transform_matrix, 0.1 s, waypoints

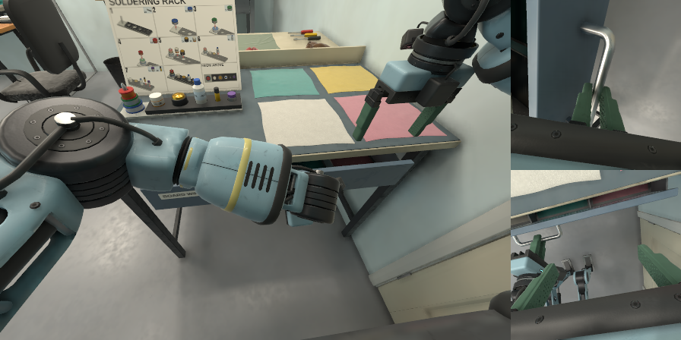R 505 -304 924, 0 0 -100, 0 -100 0, 110. L 504 -126 714, 53 0 -85, -85 -1 -53, 12. Base. Head -7 49. Camera 237 -10 1152, 66 -8 -75, -12 -99 0
right matrix: 1.000 0.000 0.000 0.505 0.000 -1.000 0.000 -0.304 0.000 0.000 -1.000 0.924; gripper: 0.110
left matrix: 0.003 -0.846 0.532 0.504 -1.000 -0.007 -0.005 -0.126 0.008 -0.532 -0.846 0.714; gripper: 0.012
base: 0.000 0.000 0.000
head: -0.122 0.849

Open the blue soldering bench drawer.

right matrix: 1.000 0.000 0.000 0.505 0.000 -1.000 0.000 -0.304 0.000 0.000 -1.000 0.925
left matrix: 0.004 -0.869 0.495 0.478 -1.000 -0.002 0.004 -0.126 -0.002 -0.495 -0.869 0.713; gripper: 0.008
head: -0.125 0.849
